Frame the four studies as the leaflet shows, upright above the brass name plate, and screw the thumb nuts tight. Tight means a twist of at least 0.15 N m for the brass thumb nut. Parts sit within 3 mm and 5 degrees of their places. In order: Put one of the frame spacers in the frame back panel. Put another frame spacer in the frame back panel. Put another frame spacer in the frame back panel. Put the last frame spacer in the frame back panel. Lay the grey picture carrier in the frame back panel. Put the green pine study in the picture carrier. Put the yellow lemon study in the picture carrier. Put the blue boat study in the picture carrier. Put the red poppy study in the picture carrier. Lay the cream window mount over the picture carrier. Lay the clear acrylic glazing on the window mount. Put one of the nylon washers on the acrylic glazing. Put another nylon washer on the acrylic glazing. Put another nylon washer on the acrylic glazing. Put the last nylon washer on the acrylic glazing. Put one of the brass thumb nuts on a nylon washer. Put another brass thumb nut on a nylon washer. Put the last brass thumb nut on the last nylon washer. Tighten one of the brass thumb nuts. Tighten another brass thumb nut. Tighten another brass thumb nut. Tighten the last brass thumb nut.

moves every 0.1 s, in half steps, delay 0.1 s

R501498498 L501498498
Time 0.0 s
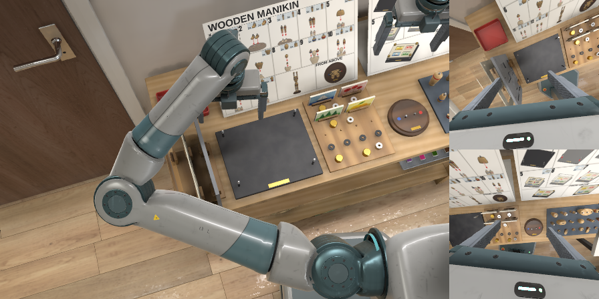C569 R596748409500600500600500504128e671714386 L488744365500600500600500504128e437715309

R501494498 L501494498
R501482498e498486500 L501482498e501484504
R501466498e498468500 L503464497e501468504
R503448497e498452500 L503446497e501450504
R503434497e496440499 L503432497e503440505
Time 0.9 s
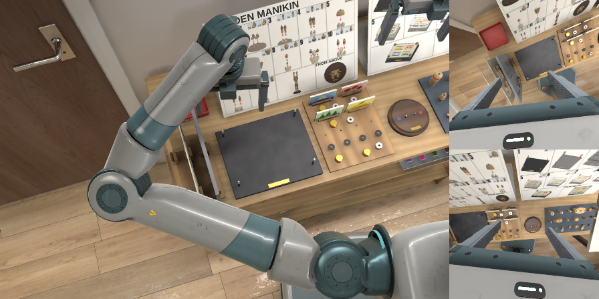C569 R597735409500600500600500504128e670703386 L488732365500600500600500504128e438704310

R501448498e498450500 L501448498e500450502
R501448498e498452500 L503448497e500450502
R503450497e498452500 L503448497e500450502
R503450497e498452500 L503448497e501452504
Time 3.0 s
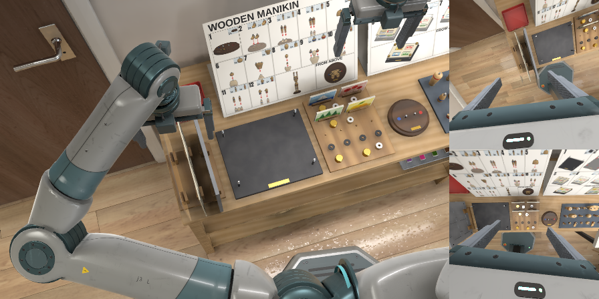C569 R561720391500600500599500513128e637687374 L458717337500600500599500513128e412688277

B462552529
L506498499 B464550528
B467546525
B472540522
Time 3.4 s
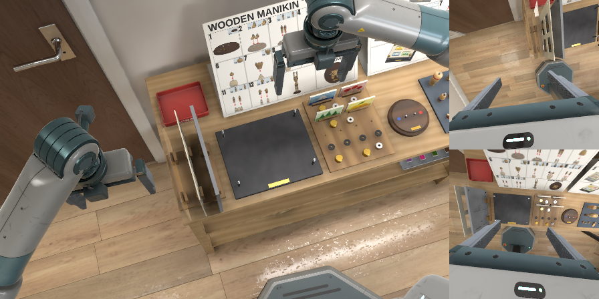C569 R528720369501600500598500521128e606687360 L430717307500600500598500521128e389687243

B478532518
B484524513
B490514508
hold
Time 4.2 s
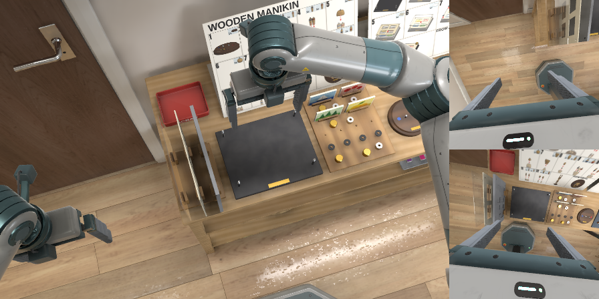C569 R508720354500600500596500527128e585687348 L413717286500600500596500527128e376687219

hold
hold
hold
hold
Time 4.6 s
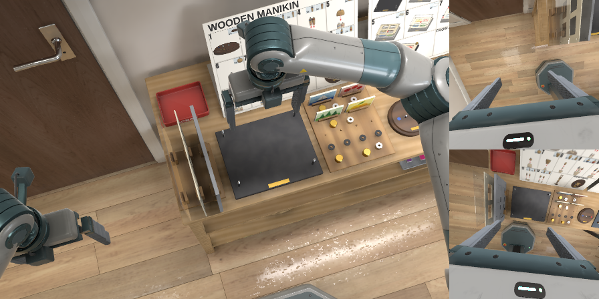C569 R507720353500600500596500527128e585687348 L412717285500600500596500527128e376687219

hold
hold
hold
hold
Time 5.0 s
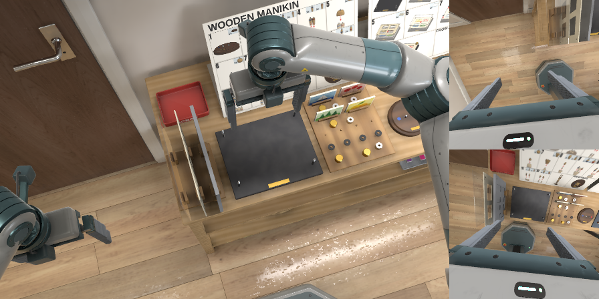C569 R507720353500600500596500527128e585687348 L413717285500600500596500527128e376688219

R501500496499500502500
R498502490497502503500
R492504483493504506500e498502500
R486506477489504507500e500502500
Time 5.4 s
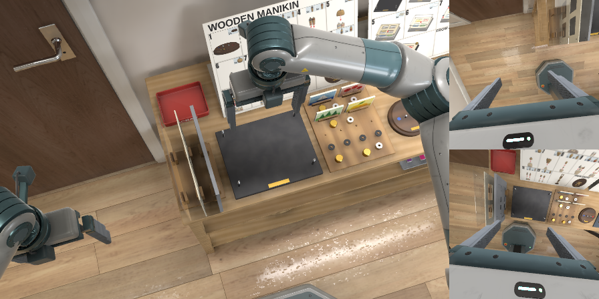C569 R506720352499600498596501526128e585687348 L413717285500600500596500527128e376688219

R482508469486506510500e504504501
R477510462480508513500e502508501
R473510455477510514500e509514502
R469510448473514517500e507510503
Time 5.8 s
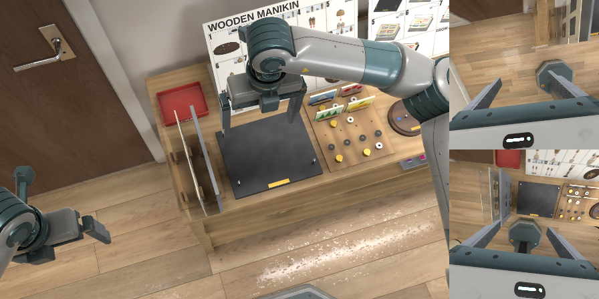C569 R503722348494599491597508523128e585687348 L412717285500600500596500527128e376687219

R463506441469516518500e509510502
R460502434463518519500e513516503
R456496426458522520500e511518504
R455490422453524519500e511518504
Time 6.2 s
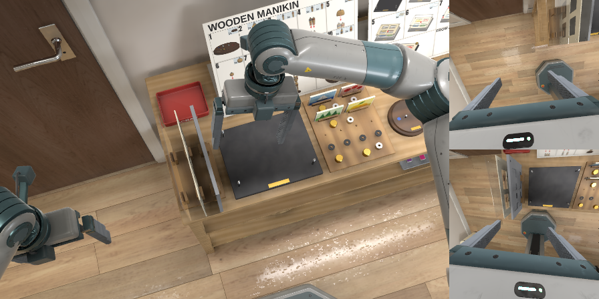C569 R497723338483595475597520512128e587689349 L413717285500600500596500527128e376688219

R452482419447528519500e513518503
R450472419442532516500e513522503
R448460420436536515500e519524504
R445448425429540513500e521526503
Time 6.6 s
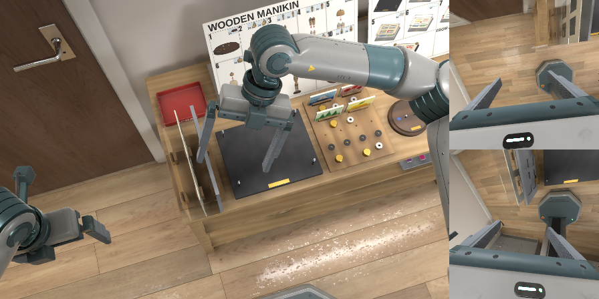C569 R488720324467580450594529485128e590692349 L412717285500600500596500527128e376687219

R445436431424544510500e523524503
R441424442417546507500e523528503
R441414459412550502500e521526501
R441408477405552498500e523528503
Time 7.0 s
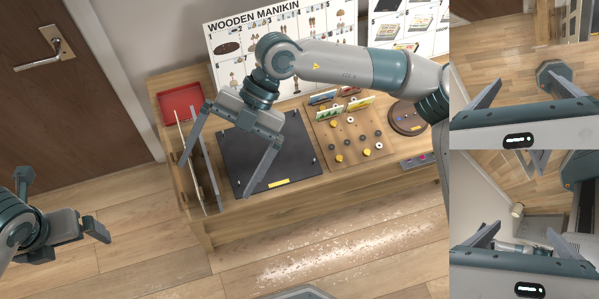C569 R478709314450553431586519452128e594695350 L413717285500600500596500527128e376687219

R440404500400554495500e523530501
R440402526395556490500e525530502
R443412553390556485500e525534500 Le500498500
R443420579385556482500e525534502
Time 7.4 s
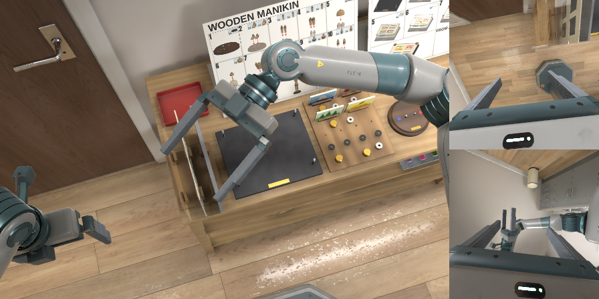C569 R468694316430516430567479428128e598699350 L413717285500600500596500527128e376687219

R449440607381558477500e527534500
R453462632377558474500e529534499 Le499508506
R462492653372558471500e533532498
R472526669369558467500 Le499508504
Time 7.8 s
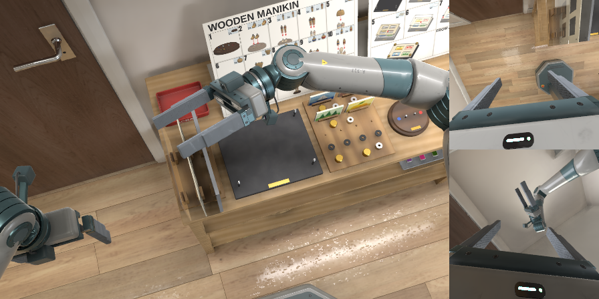C569 R461686332414491450542433439128e602702350 L413717285500600500596500527128e376687219

R483558679368560465500
R497578679374560464500
R513580669393562466500
R530554653418564468500
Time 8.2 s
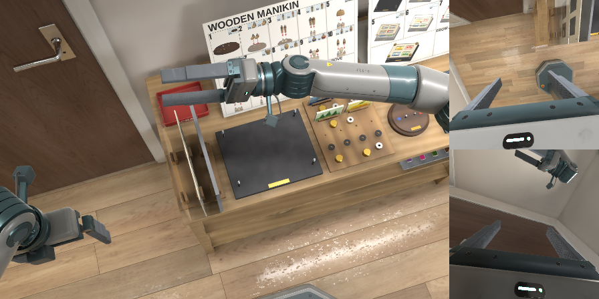C569 R457696363401490494511401499128e608706349 L413717285500600500596500527128e376688219

R545526639443564468500e530442495
R563508627458564469500e530426495 Le501500504
R579504617464562468500e529418491
R595502607466562469500e530416489
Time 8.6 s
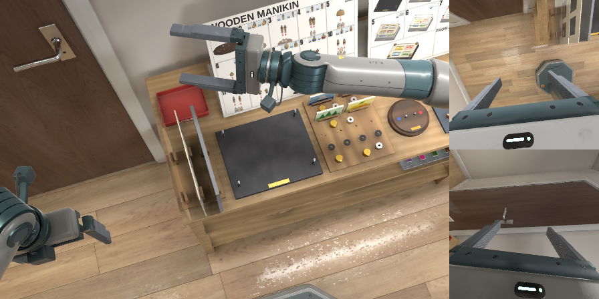C569 R463700383403507525499403524128e612699349 L412717285500600500596500527128e376689219

R608506593468562469500
R622508582468564469500
R634506569470564470500
R642510555468562471500
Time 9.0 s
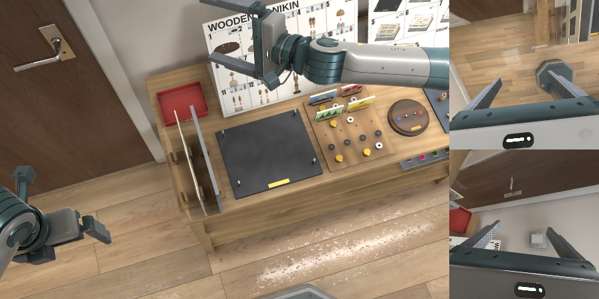C569 R480701398420529552495410543128e617686347 L413717285500600500596500527128e376688219

R657524545461564472500e527430477
R663554537444568480500e524446480
R659588528428572492500e520470487
R645610515420574502500e517488492
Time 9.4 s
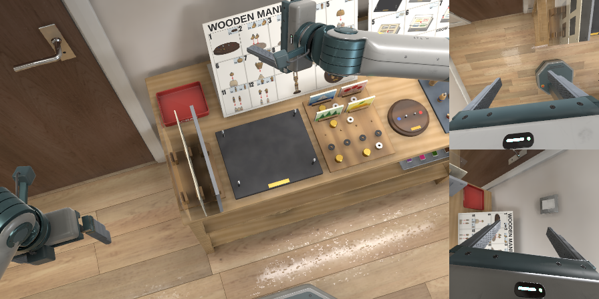C569 R504707406447553566503423564128e623676343 L413717285500600500596500527128e376688219

R631618498418572509500e514500497
R619612482420570509500e512504497
R610600468422568508500e508508500
R599588456428566507500e506508501
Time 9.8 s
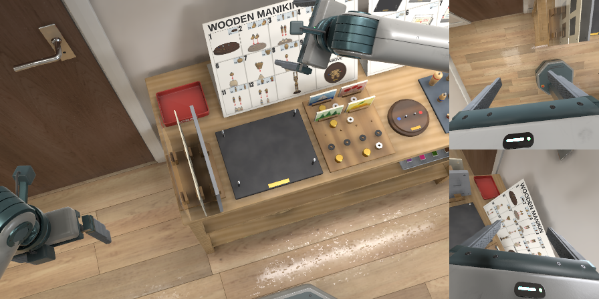C569 R527727406470581550539463584128e627675342 L413717285500600500596500527128e376688219

R588574448432564506500e506508501
R579564442435560505500e510504498
R574552439439558502500
R576538441442556499500
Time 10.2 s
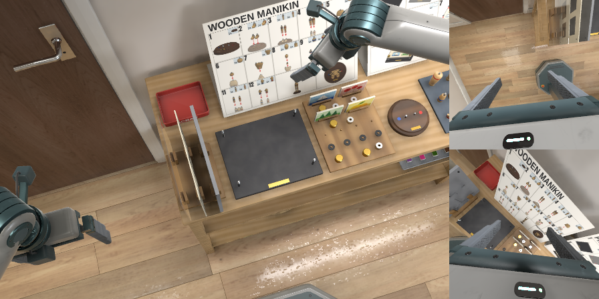C569 R540738397480595526568494573128e630676341 L413717285500600500596500527128e376688219

R582524448450554496500
R585510461461550493500e522520497
R585498476472544488500e518526500
R581492487482536486500e516526500
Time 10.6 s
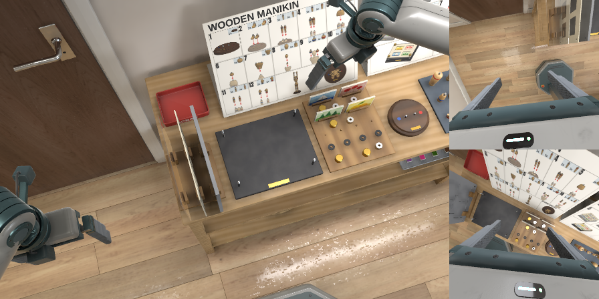C569 R551741391487599509584507553128e633677341 L413717285500600500596500527128e376688219

R574490491487530487500e513522501
R567490495491526488500e514518499
R560490494493522489500e512516499
R550490494496520491500e508512500
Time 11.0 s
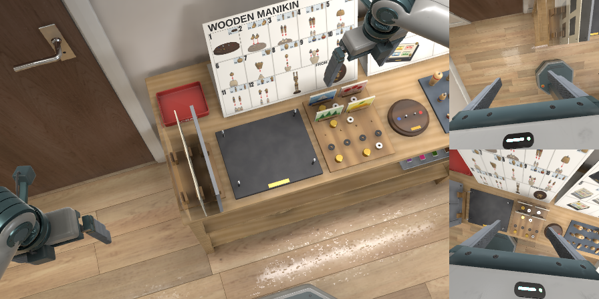C569 R563740390495600503593504538128e636680340 L413717285500600500596500527128e376688219

R542492494496516491500e502510501
R532494497496512493500
R524496496497508495500
hold
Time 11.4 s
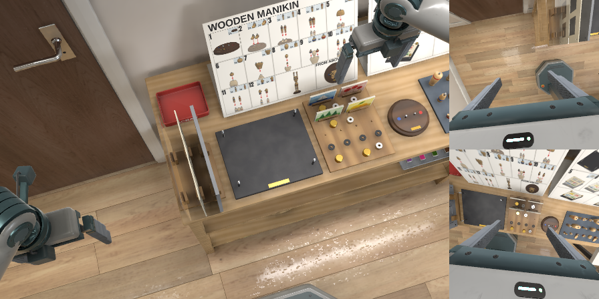C569 R569739390500600500596500529128e638682339 L413717285500600500596500527128e376688219

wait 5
R503498497
hold
hold
L514504515
L525512535e507486537
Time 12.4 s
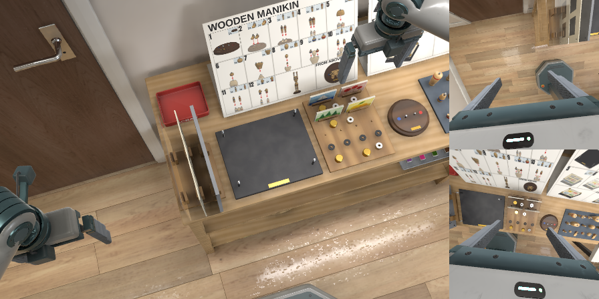C569 R570739389500600500596500528128e639682339 L413717285500600500596500527128e376688219

R501498498 L541524562e512476561
L554530582
L564534596
L568538603
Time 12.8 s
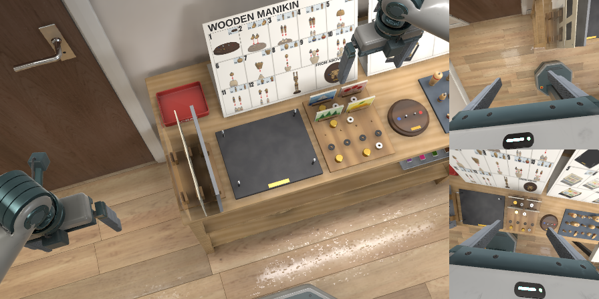C569 R570739389500600500596500528128e639682339 L418720293500600499596500527128e377685226

L570540605
L570540605
L570540605
L570540605
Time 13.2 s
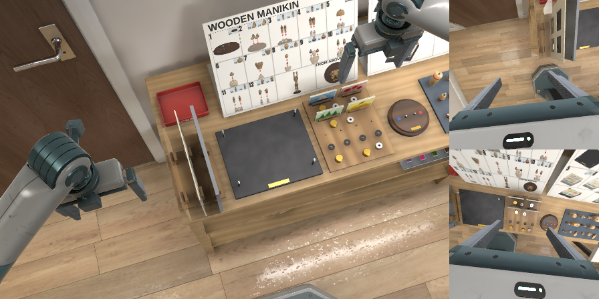C569 R570739389500600500596500528128e639682339 L428726310500600499596500527128e382684244

L568540603e550502605
L564538598
R501498498 L554530582502498501500
L541522562
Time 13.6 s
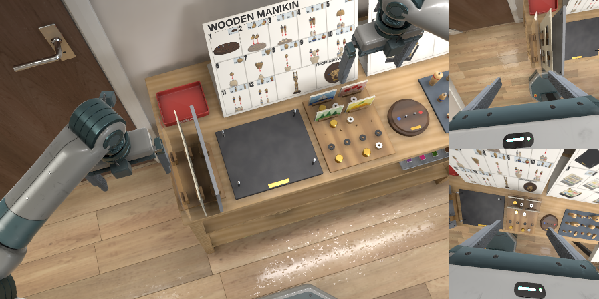C569 R570739389500600500596500528128e639682339 L440734329500600499596500527128e391684264

L525512537
hold
hold
hold
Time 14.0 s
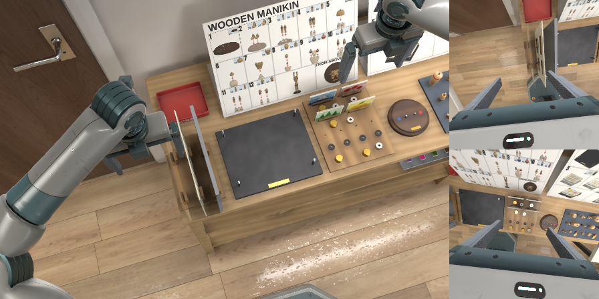C569 R571739389500600500596500528128e639682339 L444736335499600499596501528128e394684269

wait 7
L501498496
L501496496
hold
hold
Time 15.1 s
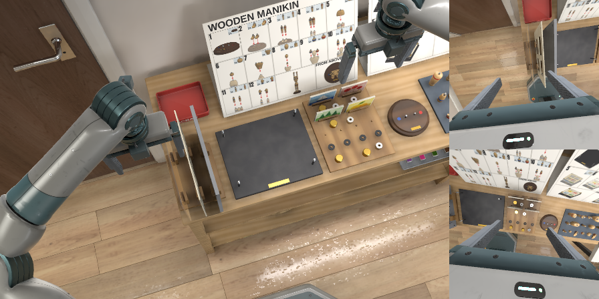C569 R571739389500600500596500528128e639682339 L444736335499600500596501528128e394685269

hold
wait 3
R506514490500488502460
R514534482503476503460
R524562472503456503460
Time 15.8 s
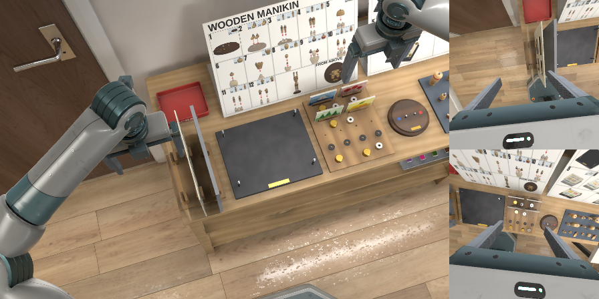C569 R571740389500600500595500531099e639682339 L444736335499600500596501528128e394684269

R532584464505442505460
R538602454506428507460
R544612451506422507476
R545616446506418509500
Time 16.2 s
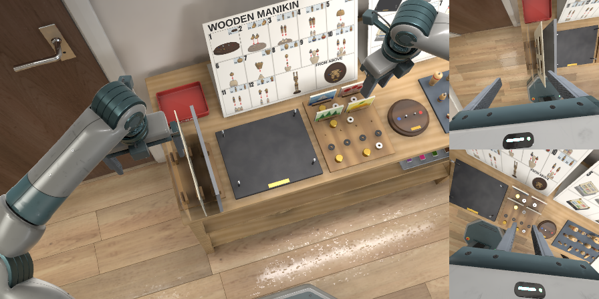C569 R577756382496600502577501564025e651692335 L444736335500600500596501528128e394684269

R544618444506416509500e566558460
R544620444506414509500
R544618444506416507500
R542610445504420507500
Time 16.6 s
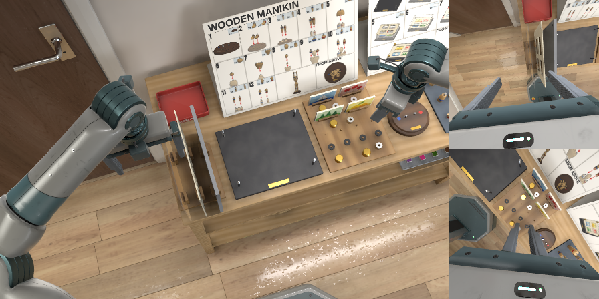C569 R583773375491600503545502589025e660699329 L444736335499600500596501528128e394685269

R539594450504426507500
R533570457503440505500
R525546467503454505500
R513524478501472504500
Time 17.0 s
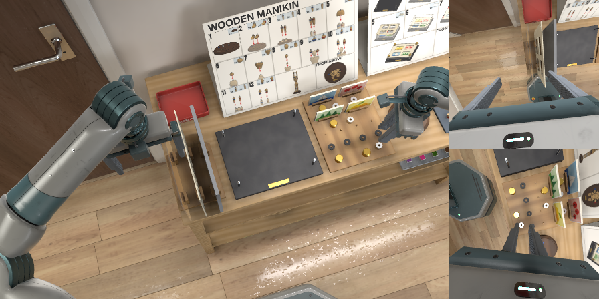C569 R589788368487599501507500600025e668707323 L444736335499600500596501528128e394685269

R507510488
hold
hold
hold
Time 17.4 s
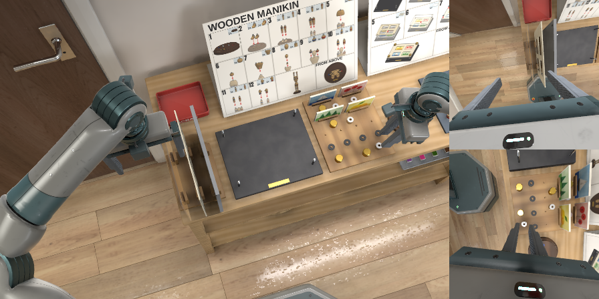C569 R591790366486599499498500600025e671708320 L444736335499600500596501528128e394685269

hold
hold
hold
hold
hold
hold
R498498499
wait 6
R497516497
R498534499501500498500
R498554499
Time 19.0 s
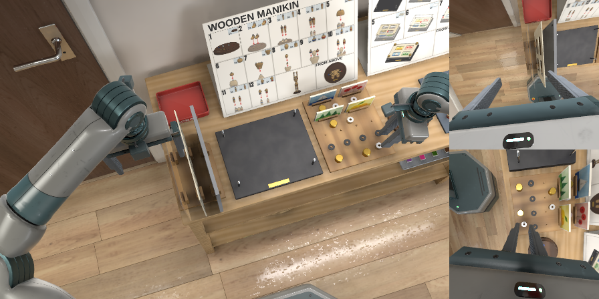C569 R590791366486599499498500600025e670709321 L444736335499600500596501528128e394685269

R500562500
R500558498e488518509
R500546498
R500528498
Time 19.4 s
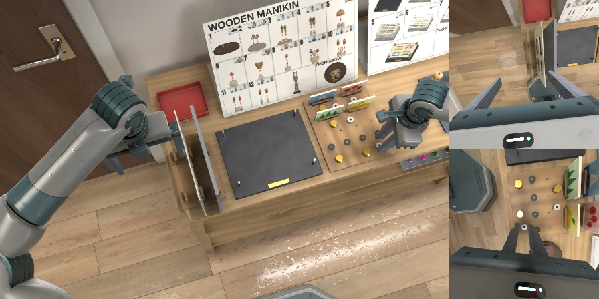C569 R590800366487599500498500600025e669712322 L444736335499600500596501528128e394685269

hold
hold
hold
hold
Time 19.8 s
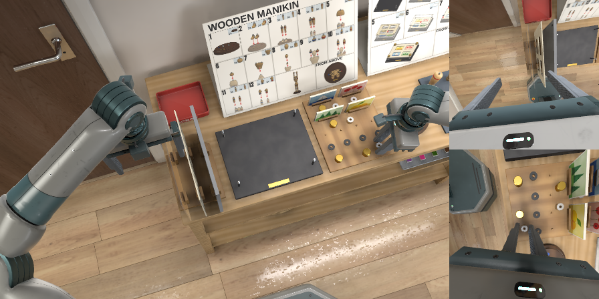C569 R590804366487599500498500600025e668713322 L444736335499600500596501528128e394684269

R500498498500500500474
hold
hold
hold
hold
